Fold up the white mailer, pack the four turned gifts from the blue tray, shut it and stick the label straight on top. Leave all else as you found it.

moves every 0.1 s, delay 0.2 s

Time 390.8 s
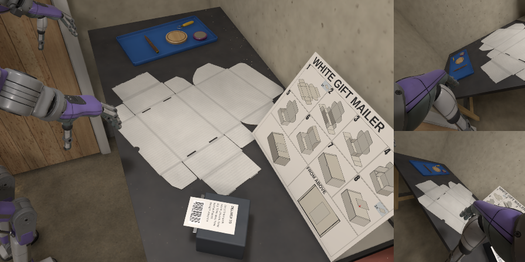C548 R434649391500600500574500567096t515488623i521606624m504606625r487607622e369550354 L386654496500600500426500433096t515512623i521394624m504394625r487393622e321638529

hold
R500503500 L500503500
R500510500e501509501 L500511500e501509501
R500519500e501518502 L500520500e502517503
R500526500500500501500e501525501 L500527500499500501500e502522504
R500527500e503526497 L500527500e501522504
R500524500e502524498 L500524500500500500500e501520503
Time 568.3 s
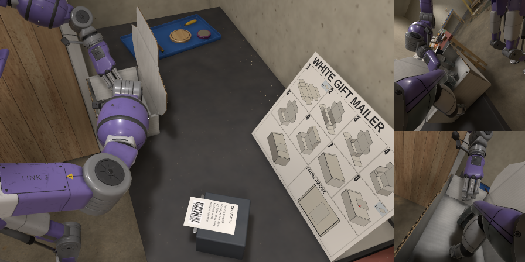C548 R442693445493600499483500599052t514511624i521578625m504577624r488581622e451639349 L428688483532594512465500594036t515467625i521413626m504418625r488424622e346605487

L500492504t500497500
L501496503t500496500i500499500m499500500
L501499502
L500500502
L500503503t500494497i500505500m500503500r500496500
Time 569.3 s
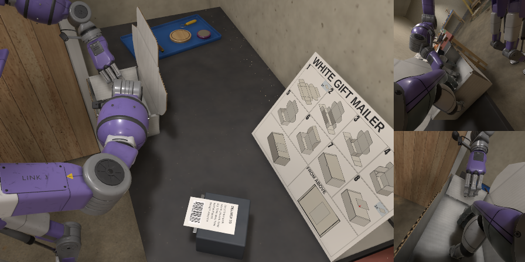C548 R442693445493600499483500599052t514511624i521578625m504577624r488581622e451639349 L427685484532594512465500594028t515459623i521414625m504418625r488420622e345605486

Lt501492497i500503500m500503499r500501500e500502500
L501502500500500501500t502492497i500503500
L501502500t502491497i500504500m500504499
Lt502491497i500504500
L501500499t502490497
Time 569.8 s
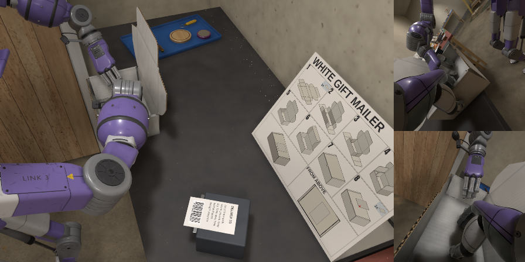C548 R442693445493600499483500599052t514511624i521578625m504577624r488581622e451640349 L427687484532594512464500593024t515458623i521417625m504420625r488421622e345606487

L501496498t502489496i500505500m500504500r500501499
L502493498t503487495m500505499r500502499
L502491498t503485494i500506499r500503500
L502491498t502482493i499506499m500504499
L501493498t501481492m500504499r500502500
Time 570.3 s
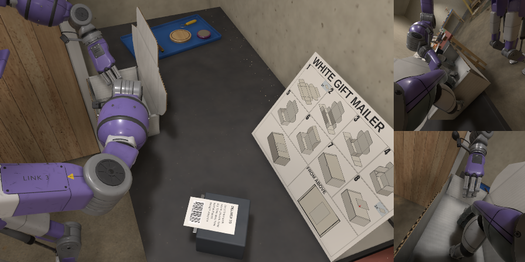C548 R442693445493600499483500599052t514510624i521577625m504577624r488581622e451640348 L427686484531594512464500593021t516458623i521420626m504422625r488423621e345605486

L501495499t501480492i500506500m500504500r500502500
Lt500479491i500507499m500505499r500503500
L502499499t500478490i500508499m500506499
L502503499t500476489i500509498m500507498r500503499
L502507498t501476489i500509499m500507499r500503499
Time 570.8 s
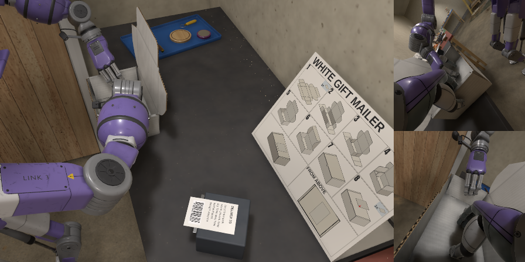C548 R442693445493600499483500599052t514510624i521577625m504577624r488581622e451640348 L427684485531594512464499593016t517455623i521423625m504425624r488426621e344605486

L502510498t501475489
L502512498t502474487i500510498
Lt503472486i500512498r500503500
Lt504471485m501507499
Lt504470484i500513498
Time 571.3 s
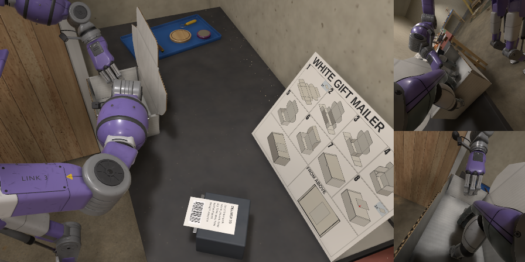C548 R442693445494600499483500599052t513511624i521578625m504578624r488581622e451640349 L427685485532594512464500593014t515455624i520425625m504426624r487428621e344605486

Lt504469483m501508499r501502500
L503509498t504468482i500514497
L503505498
L503502497
L504498496
L503496497
Lr500501500
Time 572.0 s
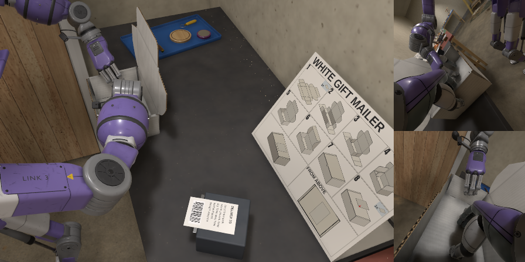C548 R442693445493600499483500599052t513510624i521577625m504577624r488581622e451640348 L427685485532594512464500593014t516455624i520426625m504427625r488428621e344605486

L503497498t503467482m500507498
L502496498r499500500
L502498498
L503503498
L503507498r500501500
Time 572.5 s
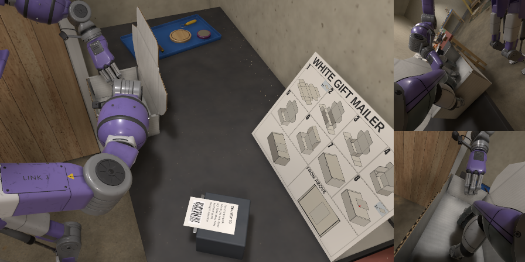C548 R442693445493600499483500599052t514510624i521577625m504577624r488581622e451640348 L427684485531594513465499593011t517453624i521427625m504428625r487428622e344605486

L502510497
L502511497t502469482r501501500
L503511498t504469482r501500500
hold
hold
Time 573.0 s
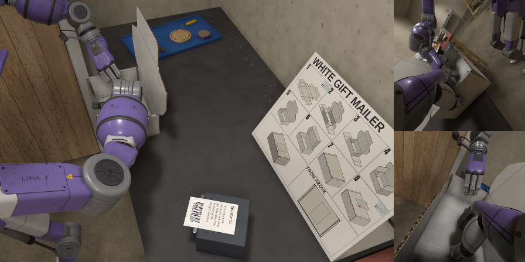C548 R442693445494600499483500599052t513511624i521578625m504577624r488581622e451640349 L427685485532594512464500593011t515453624i520427624m504428624r487428622e344605486

L502508498498500500500r500502500
L502506499495500499500
L502504499494500499500
L502502499494501498500r500501499
L502500499494501498500
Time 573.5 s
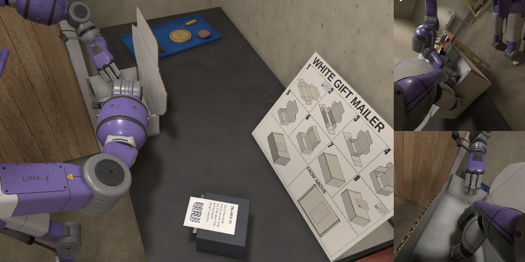C548 R442693445493600499483500599052t513511624i521578625m504577624r488581622e451640349 L427685485534594508464505593011t515453623i520427624m504427624r488428622e344606486

L502498499493500497500
L502496499493500497500t504471483r500505499
L501494498493500497500m500507498
L502494497t503470484i500509498m500507498
hold
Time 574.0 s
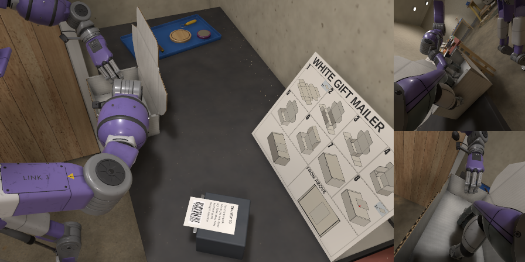C548 R442693445493600499483500599052t514510624i521577625m504576623r488581622e451640348 L426685486538593499465516592005t516450622i521431624m504430624r488428621e345607486

Rt502506500
Lr500505499
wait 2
L503499494504500502500
Rt501505501 L504502492510500505500
L504504490513501506500
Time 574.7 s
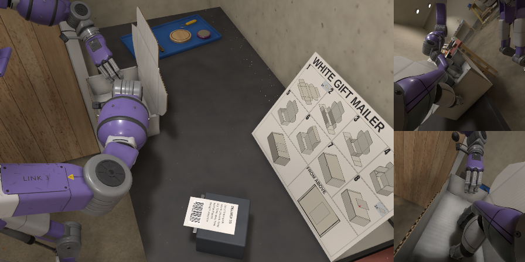C548 R442693445493600500483499599052t514510624i521577625m504576623r488581622e451640348 L426684486538592497465518592004t516450623i521431624m504430625r487428621e345608486

L504506490513501506500
Rt502504500 L504507491508501504500t504469483i500509498
Rt502506500 L504506492r500501500
Rt502508500i500501501m500503502
Rt502510500m500502502 Lt505468482r500499500
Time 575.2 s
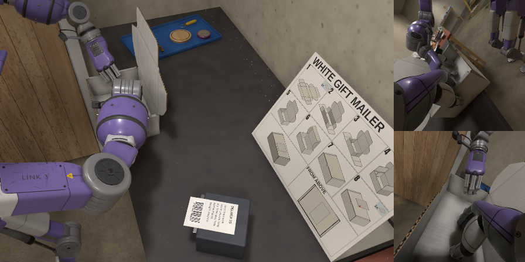C548 R442693445494600498483501599052t513509624i521577625m504577624r488581622e451640349 L426685485531594516464496593004t515451624i520432624m504432624r487431621e344604486

Rt502509500i500501500 Lt503475487i500506498m500503499
Rt502508500m500503501 Lt501491497i500502500m500501500r501500500
Ri500502500 Lt500501500i500499500m500499500r500501500
Rt502507500 L503506495i500498500m500498500r500499500
Lt501499499i500497500m500497500r499498500
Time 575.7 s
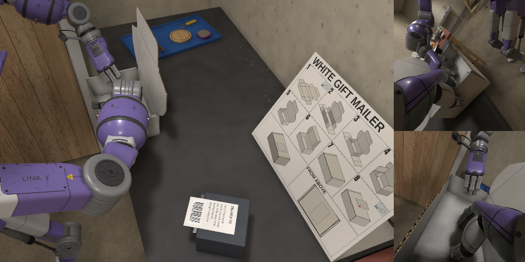C548 R442693445494600499483500599053t513509624i521577625m504577624r488581622e451640348 L427685484531594516464496593006t514454625i520433624m504433623r488431621e344604486

Rt502506500i500502500 Lt501498498i500497500m500497500r500496500
L502502499500500500500t501502497i500493501m500494501r500494500
Lt502510497i500492501m500493501r500494501
Lt502517497i500494501m500496501r500497501
Rt502507501 Lt502517499i500499501m500499501r500500501
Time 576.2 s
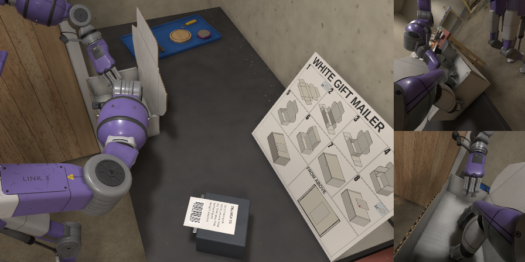C548 R442693445493600499483500599053t514509624i521577625m504577623r488581622e451640348 L427686483530594516464496593019t514461624i520427624m504427624r487426621e345604487

Lt500508501m500502501r500503500
Ri500501501 Lt500500502i501503500m500503500r500504500
Li501504500m500504500r500504500
Rt502508500 Li500504500m500504500r500504500
Rt502509500 Li500504500m500505500r500504500
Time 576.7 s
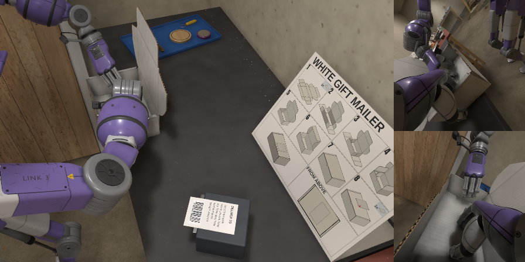C548 R442693445494600499483500599053t514509624i521577625m504577624r488581622e451640349 L427686483530594515464496593034t515475624i521425625m504426625r487427622e345604487

Ri500501500 Li500504500m500504500
Rt502508500 Lt499500500i500504500
Rt502507500
Ri500501500
Rt501506500
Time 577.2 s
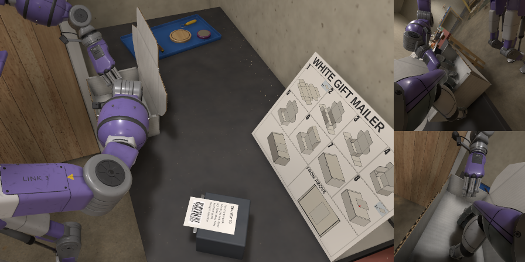C548 R442693445493600499483500599053t514510624i521577625m504577624r488581622e451640348 L427686483530594515464496593027t515474624i521432625m504432625r487432622e345604487

L501498501
L502487500498500500500e495503498
L502475500496500500500
L502466500496500501500
L500464502497500502500
L497477511498500504500
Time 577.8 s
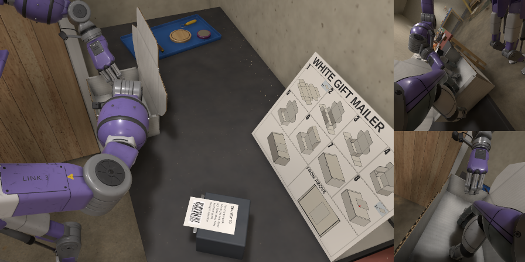C548 R442693445493600499483500599053t514509624i521577625m504577624r488581622e451640348 L428681483531594513464498593026t515474624i521433625m504432625r487432622e343604486

L495492518499500504500
L497504516499500503500
Rt502507500 L499508508
L501509503
L501509501
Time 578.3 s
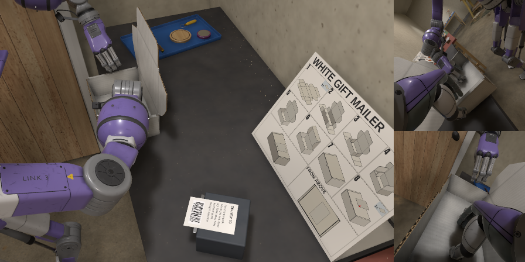C548 R442693445493600499483500599053t514509624i521577625m504577623r488581622e451640348 L426671487526596510465500593026t515474624i521433625m504432625r487432622e342603485

L501511502
L501514503
L501516504
L501518504i501496502
L501518505i501495503
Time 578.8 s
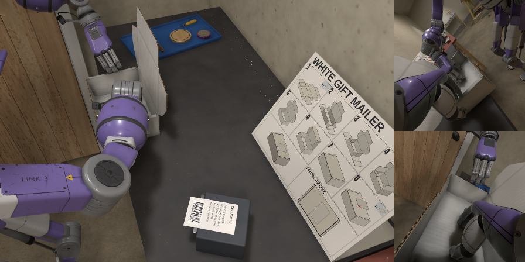C548 R442693445494600499483500599053t514510624i521578625m504578624r488581622e451640348 L426673487526596509465501594025t515474624i520435624m504432625r487432622e343603486

Li501493503
Li501491504
hold
R500514499 Li502489505
R500508499500500500500 L500515506i502488505
R500502500501501498500 L500513506i502487505
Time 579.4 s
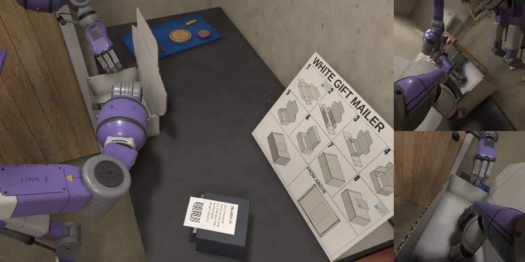C548 R442693444494600499483500599053t513511624i521579625m504578624r488581622e451640348 L426674486527596508465502594024t515474624i520438623m504432625r487432622e344603486

R500501502504503493500 L500511505i502486504
R500502505507505488500 L500509504
R500503506508506486500t500500501i500502500m500501500 L500508503i502487503
R501505507509506485500 L501506502
R502507507510506484500t499504500 L501503501i502488502
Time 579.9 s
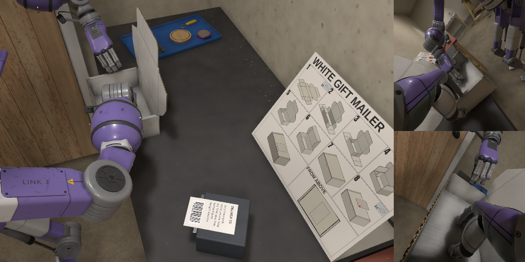C548 R442693445506600505488496599053t515511624i521579625m504579625r488581622e451641346 L426673487526596508465502594026t515474624i521434626m504432625r487432622e343603486

R503509506510506484500t498509500 L501501500i501489501
R505510506510506484500t498513500 L501498500
R507512507511506483500t499517500 L501495500i500494499
R507513507511506483500t501518500 L501491501i499507498e496503498
R506512507511506484500t505517500 L500489501i499509498
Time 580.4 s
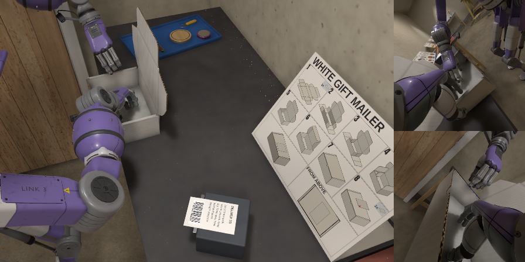C548 R443692449534593516495484599061t512505624i521580625m504580625r488581622e446648344 L426672487526596510465500594031t515474624i523423628m504432625r487432622e343603486

R505511508512506484500t509513500 L501488501i499508498
R506510508511505485500t513509501e468525496 L500489501i499504499
R510509508508503491500t515504501e476517498 L498491503
R516508508504502497500t516500502m500500501e491504502 L496493504
R525507509502501500500t517497502 L495495505
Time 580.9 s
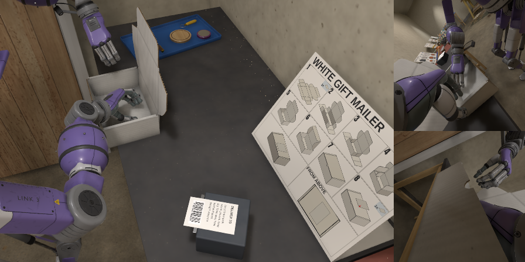C548 R446693453560576525498470595043t506523622i521580625m504580625r488581622e435659344 L426666487526596510465500593026t515474624i521432625m504432625r487432622e341603485

R532508510t517494502 L496495505
R537509512t517491502e512487509 L496495506
R539509512t516487502e512485512 L496495505
R541510512t516484502e509485513 L496496505
R541511512t514481502e505487514 L496496505
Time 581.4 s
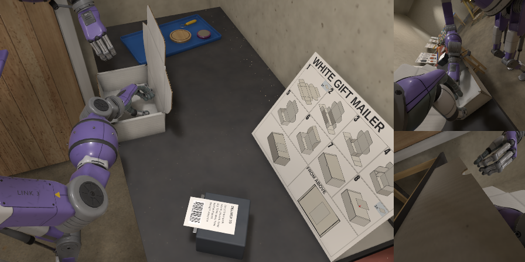C548 R457692458561575527497468595039t514527623i521581625m504580626r488580622e436656348 L423662490526596510464500593026t515474624i521433625m504432625r487432622e339603484

R542512511t514479502r499501500 L495495505
R543512510t513477501 L495495506
R543512508t513475501 L496495506
R541513507t512475501r499502500 L497496506
R531513503t511475500 L498498504
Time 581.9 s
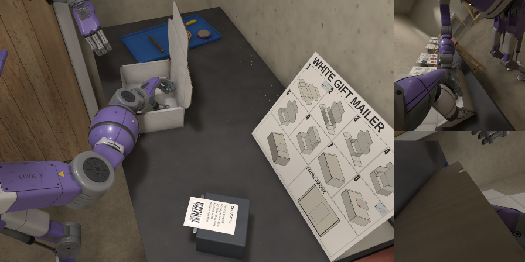C548 R474691465561575527497468595043t517522623i521581625m504580626r488579622e440647356 L419659492526596510465500593026t515474624i521433625m504432625r487432622e336603483

R519514498t511475500r500503500
Rt511475499
hold
Rt513475499
hold
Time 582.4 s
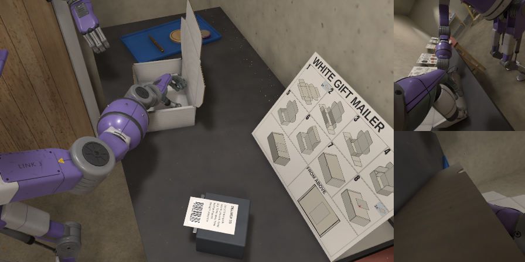C548 R481691468561575526497469595050t514516624i521581625m504580626r487582621e440642362 L418658493526596510464500593026t515474624i521433625m504432625r487432622e336602482

Rt516478499r500499500 L503501500
Rt517479499
Rt518480499
Rt519481498r500499500
hold
Rt520481498
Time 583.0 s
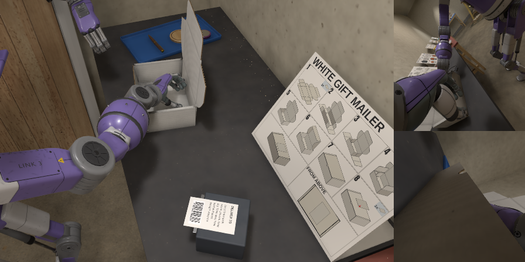C548 R481691468561575526497469595052t512513624i521581625m504580626r487581621e440642362 L419658492526596510465500593026t515474624i521433625m504432625r487432622e336602482

R501504494t520482499 L503500503499497500500t500507500i500493500m500494500r500494500
R490487492 L506498507497492500500t500512500i500488500m500488500r500488500
R482468492t519484498e516499480 L508496509496489501500t500517500i500483500m500484500r500486500
R481453495t512492498e519490485 L508495509495487501500t500518500i500482500m500482500r500484500
R486450494503502501500t492509501e517488488 L508496510495487501500t500518500i500482500m500482500r500482500
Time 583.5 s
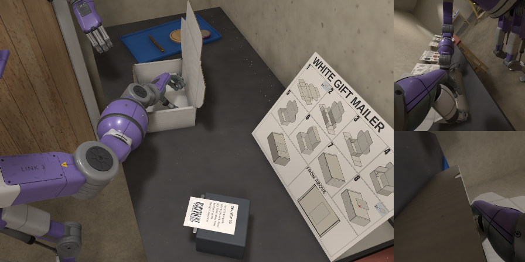C548 R479688466561575525498469595064t526501624i521581625m504580626r487581621e442643359 L420658494525596509458502591043t515482624i521424625m504424625r487424622e336602482

R489458488504504502500t486514502e513493486 L509497510496487501500t500518500i500483500m500482500r500484499
R492470480507508503500t487513501e511498481 L509497510496487501500t500516499i500485499m500484500r500482499
R494482472510511504500t491508500e506509475 L509496509496487500500r500488500
R495489467512513504500e502516471 L508497509495487500500r500494500
R496492465513514505500e501516471 L508496509495487501500r500499500
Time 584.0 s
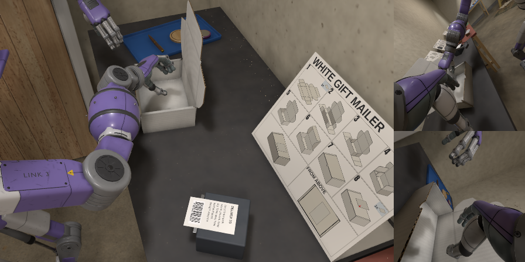C548 R473667460561575527506462592055t519511624i521581625m504580626r487581621e450639351 L424655499521598507438508578096t515509624i521396625m504397625r487397621e338602483

R496492465513515505500e498516474 L507497509495487501500
R495492464513515505500 L507496510496487501500r500499500
R495491464513515505500 L508496511496487500500
R495491465512514505500 L508495510496487500500
R496491464513514505500e486519478 L508495510495487501500
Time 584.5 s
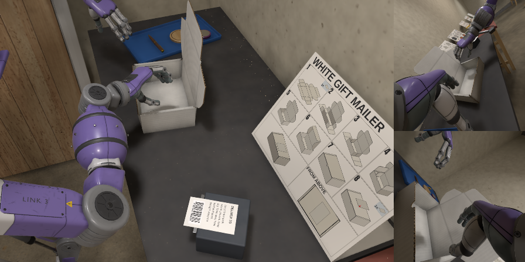C548 R470663442561574529531444577052t515513624i521581625m504580626r487581621e449648336 L428653504519598503422513561096t515512623i521394624m504394625r487393622e339602484

R496491464513515504500e485517479 L508495510495487501500
R496491465513515504500e484516482 L508496510496487501500
R495491466512515505500e483516484 L508497510496487501500
R495491465513515505500e483516484 L508497510496487501500
R496491465513514505500 L508495510496487500500
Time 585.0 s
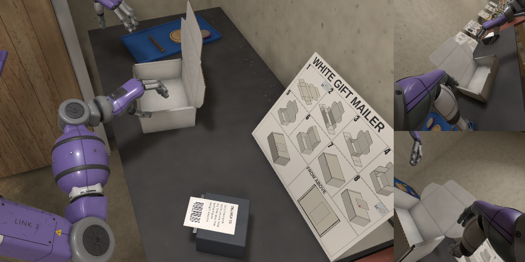C548 R467658424562572531552432552052t515513624i521581625m504580626r487581621e442658325 L432651509517599499410516540096t515512623i521394624m504394625r487393622e341600485

R497493472510512504500 L506496508496490500500
R498496485 L503498504498495500500
hold
hold
hold
